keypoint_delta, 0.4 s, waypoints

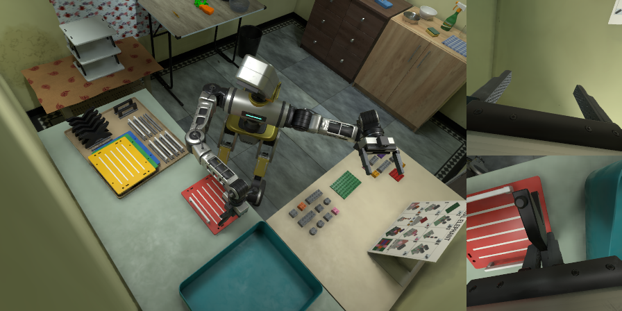R 141 1170 533, 0 100 0, 65 0 -76, 12. L 621 786 540, 9 17 -98, 100 0 9, 110. Base. Camera 1268, 10 81 58, 99 -12 0

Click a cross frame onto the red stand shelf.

R499514501509500491493500508 L500500500 B500500500
